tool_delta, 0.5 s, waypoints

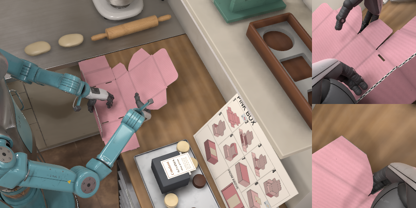R 13 1366 928, -17 23 96, 47 88 -12, 51, tips 15 14 125, 21 78 126, 5 81 126. L -157 1425 926, 0 100 0, -93 0 -37, 60, tips 15 -7 124, 20 -82 125, 3 -82 125. Base. Camera 2353, 5 83 56, 100 -6 0

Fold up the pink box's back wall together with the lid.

R482479498502501470497t500500500i499499499m499494500 L500502507497499500498t500498500i501500500m500500501 B500500500
